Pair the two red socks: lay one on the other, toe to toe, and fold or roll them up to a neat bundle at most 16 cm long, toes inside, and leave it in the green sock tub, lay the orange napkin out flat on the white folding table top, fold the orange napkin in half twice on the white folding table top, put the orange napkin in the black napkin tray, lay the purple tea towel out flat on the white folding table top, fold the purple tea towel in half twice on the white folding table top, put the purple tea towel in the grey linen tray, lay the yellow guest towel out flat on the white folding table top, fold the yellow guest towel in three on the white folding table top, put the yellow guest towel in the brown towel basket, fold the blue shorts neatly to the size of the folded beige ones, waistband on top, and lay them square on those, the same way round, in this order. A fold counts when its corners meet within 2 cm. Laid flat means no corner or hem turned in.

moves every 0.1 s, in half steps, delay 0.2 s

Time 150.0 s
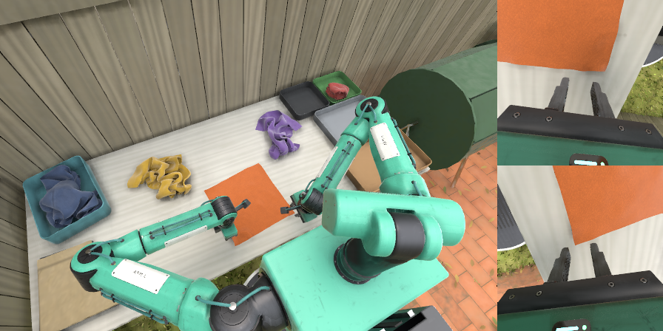C559 R548756352488596525458473586040e609675405 L479756327500600500545500410042e401688281

R487434560484500494500 L473436529
R487434560484502494507 L471438529500500500506
R487436558484500492500 L471440529
R487436556486500492507 L473436531500500500506
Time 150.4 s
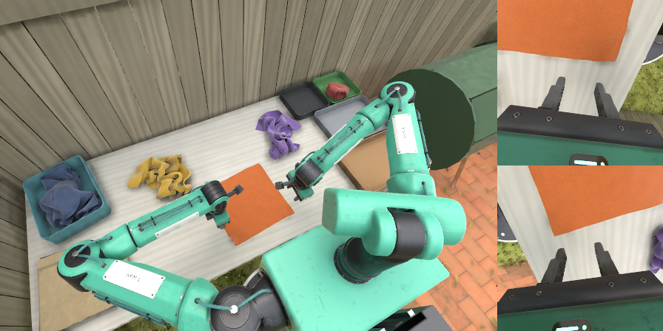C559 R545743365493599514457485589053e620658404 L473743334500600500545500410054e399680279

R489436556486500492500 L473434529
R491438554486500494500 L473438525e498464500
R495460534 L484462514
R498486510498500498500 L496486504
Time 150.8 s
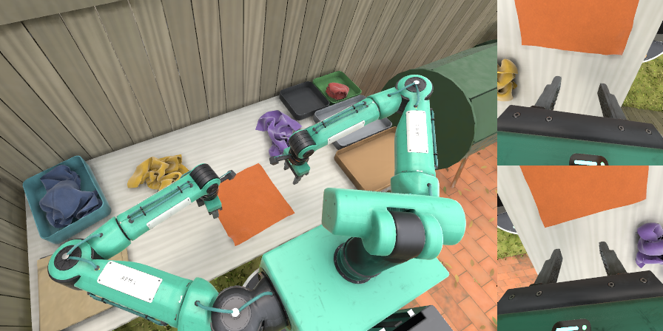C559 R542729377499600502456498590060e627649402 L466729341500600500544500410060e398673278

hold
R500498498500500500500
hold
R500506498500500500505 L504504500500500500505
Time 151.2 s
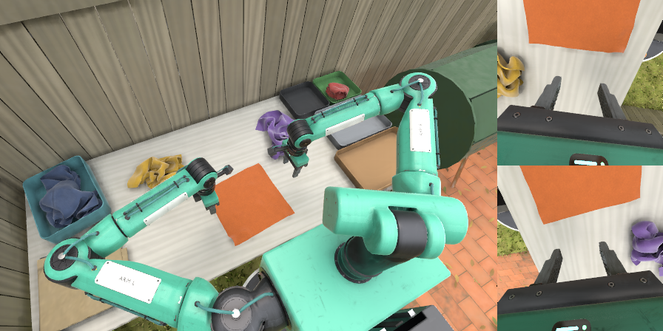C559 R541726380501600500456500590060e628647401 L465726342500600500544500410060e398670278

R492536500500498500500 L510534504500498500500
R480566504500496500505 L516566508500496500507
R474580503500496500500 L518584510500494502500
R474582503502496500505e456542513 L518584512500494500505
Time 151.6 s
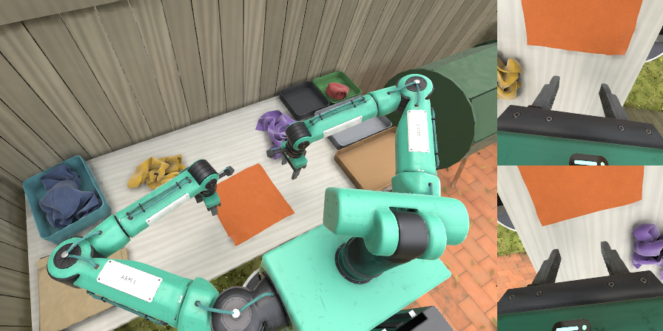C559 R540731380500600499455501589070e627649402 L466731343500600500545499411070e398671279

R476580501502494502500e456540509 L520582510502494500500
R474578501500494502505 L522578510502496500505
R472582501500494500500 L524580511500496500500e519542528
R474582501 L520578514500494500500e519538526
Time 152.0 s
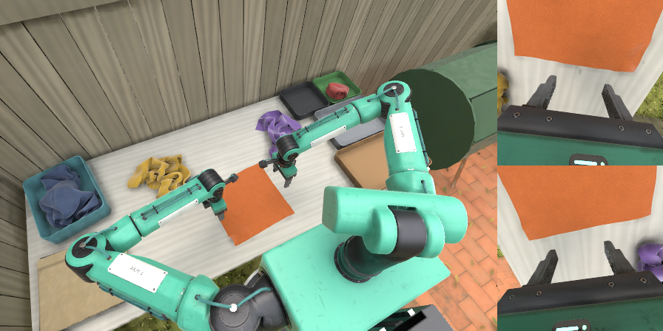C559 R534749381500600500452501588080e618658405 L470750346500600500549500413080e401681284

R484574500 L512570508e516536516
R494560498500498502500 L506560500e512532506
R500538498 L504538498
R500518500 L502518498
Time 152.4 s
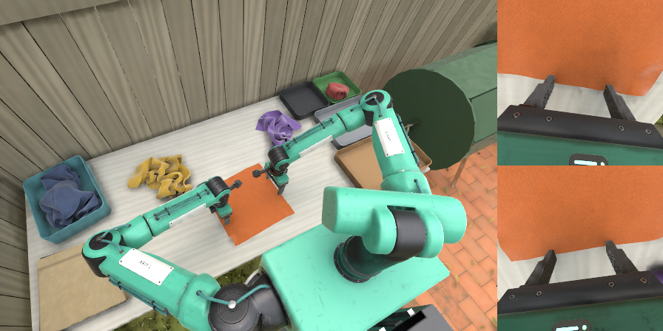C559 R529766382501600499450501586080e609668405 L473766348500600499552499414080e405689289

R500510500 L500510498
R500508500 L500508498
R502506498
L502502498
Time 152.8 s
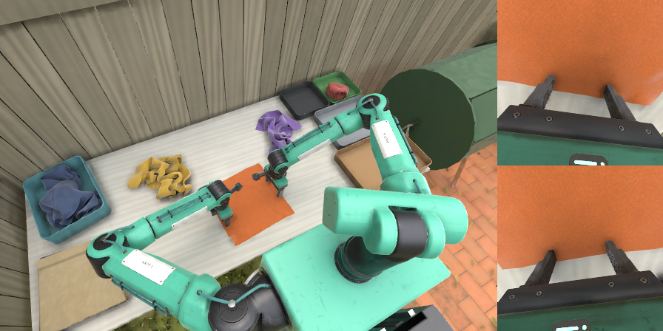C559 R529770382500600499449501586080e608672405 L474771348500600499552499414080e406692289

hold
L502502498500500500500
hold
R502502498500500498490 L500502498500500500490
R502502498500500498490 L500502498500500500490
R502502498500500500490 L500502498500500500490
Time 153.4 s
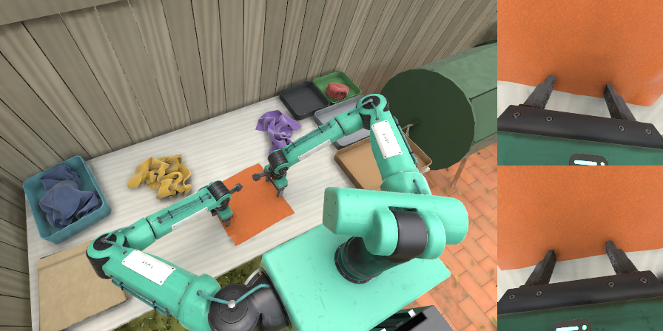C559 R529771382500600500449500586080e608672405 L474771348500600500552500414080e406693289

L502502498500500500490
R502502498500500500497
R502502498500500500490
R502502498500500500490 L500502498500500500490
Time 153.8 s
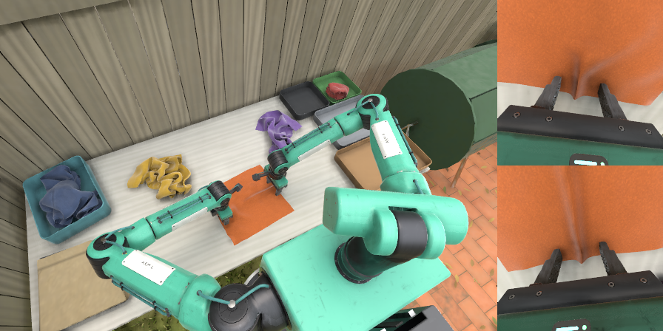C559 R529771382500600500449500586060e607672405 L474771348500600500552500414060e406693289

R502502498500500500490 L500502498500500500490
L500502498500500500490
R502502498500500500497
hold
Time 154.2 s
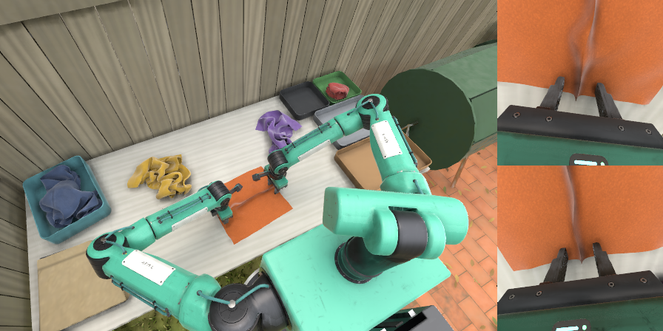C559 R529771382500600500449500586041e607672405 L474771348500600500552500414050e406693289

hold
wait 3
R502502500500502500505
hold
hold
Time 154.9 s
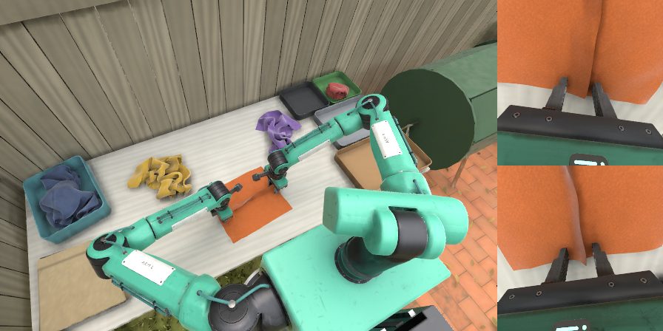C559 R529771382500600500449500586038e607672405 L474771348500600500552500414041e406693289

R502502498500500500497
hold
hold
hold
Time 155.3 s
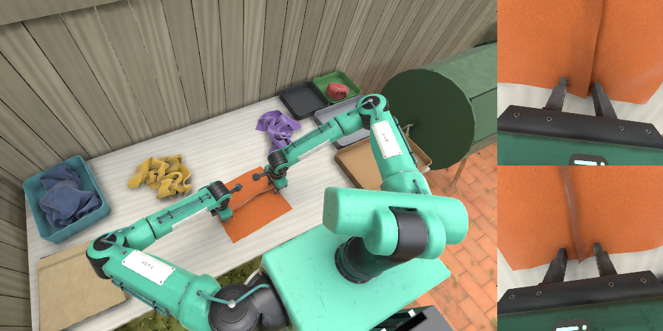C559 R529771382500600500449500586040e608672405 L474771348500600500552500414041e406693289

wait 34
R502502498500500500490 L500502498500500500490
R502502498500500500490 L500502498500500500490
R502502498500500500490 L500502498500500500490
L502502498500500500490
hold
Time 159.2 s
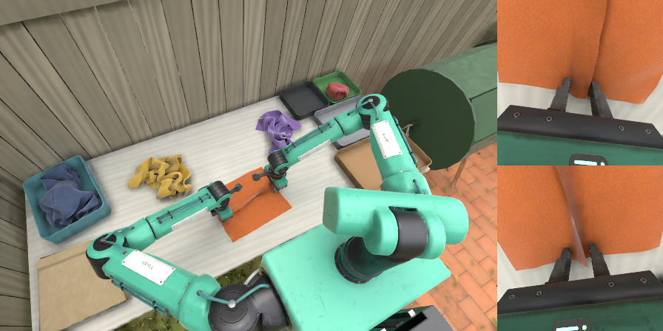C559 R529771382500600500449500586030e608672405 L474771348500600500552500414031e406693289

R502502498500500500497 L500502498500500500497
hold
hold
R502502498500500500491 L500502500500500500491
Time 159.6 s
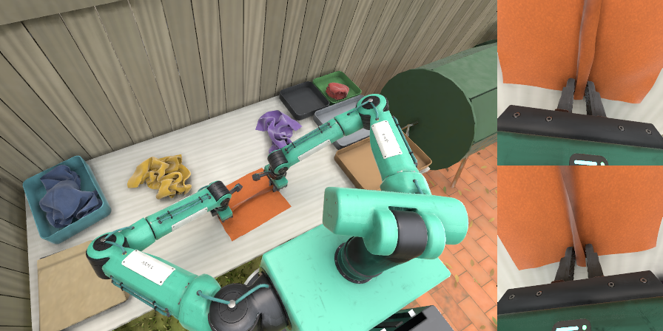C559 R529771382500600500449500586018e608672405 L474771348500600500552500414018e406693289

R504502498500500498491 L500502500500500500491
R504502498500500498495 L502502498500500500492
R502502498 L502502498500500500492
L502502498500500500493
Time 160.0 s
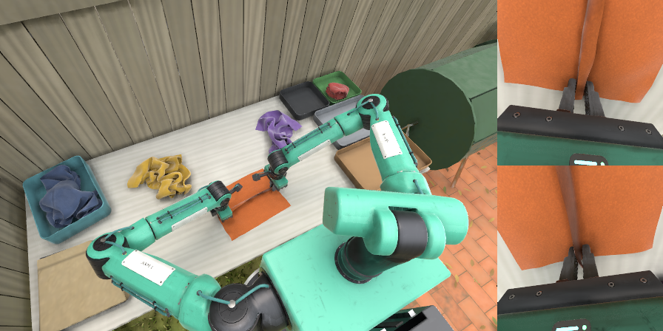C559 R529771382500600500449500586009e607672405 L474771348500600500552500414015e406693289

hold
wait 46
R502496498 L500494498
R502488498 L500486498
R502480498 L500480500
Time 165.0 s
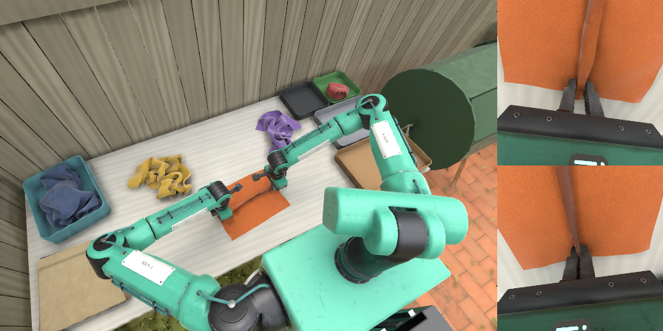C559 R529771382501600500449500586002e607672405 L474771348500600500552500414015e406693289

R502474500 L502476498
R502462500 L502464498
R502450498 L500450500
R502444498e510468502 L500444498
